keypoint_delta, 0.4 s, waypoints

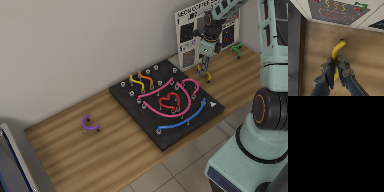R 279 890 957, 0 100 0, 51 0 86, 9. Base. Camera 1695, 0 75 67, 100 0 0

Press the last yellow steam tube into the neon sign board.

R499480500502500504498500496 B500500500
